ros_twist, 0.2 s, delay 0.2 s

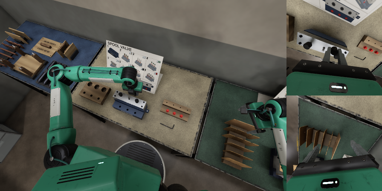R 502 -517 233, 0 0 -100, 92 39 0, 110. L 504 93 183, 1 -1 -100, 12 -99 1, 23. Base. Camera 209 -113 942, 36 18 -92, 31 -95 -7

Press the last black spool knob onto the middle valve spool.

right_twist: {linear: {x: 0.000, y: 0.000, z: 0.000}, angular: {x: 0.00, y: 0.00, z: 0.00}}
right_gripper: {position: 0.110}
left_twist: {linear: {x: -0.035, y: 0.047, z: -0.035}, angular: {x: 0.00, y: -0.01, z: -0.19}}
left_gripper: {position: 0.000}
cmd_vel: {linear: {x: 0.000, y: 0.000}, angular: {z: 0.00}}
